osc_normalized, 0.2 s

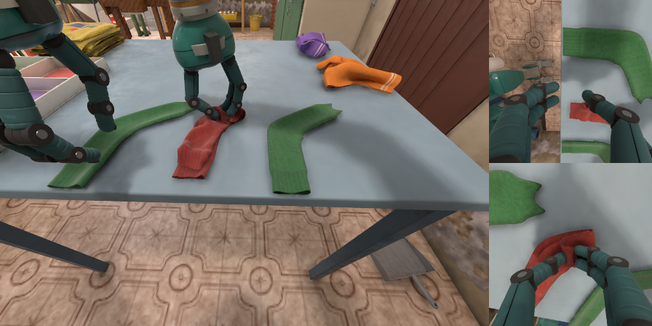R 490 46 26, 6 -11 -99, 49 -86 12, 12, tips 0 -15 145, 12 14 146, -12 14 146. L 342 174 87, 0 1 -100, 100 -4 0, 34, tips 0 26 146, 12 -25 147, -12 -25 147. Base. Head 0 49. Camera 186 0 215, 66 0 -75, 0 -100 0

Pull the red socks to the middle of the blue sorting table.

[-0.016, 0.027, 0.008, 0.080, 0.047, -0.002, 0.63, 0.000, -0.005, -0.002, 0.000, 0.011, 0.000, 0.000, 0.009, -0.002, 0.000, 0.000, 0.000, 0.000, 0.000, 0.000, 0.46, 0.000, 0.000, 0.000, 0.000, 0.000, 0.000, 0.000, 0.000, 0.000, 0.000, 0.000, 0.000, 0.000, 0.000]
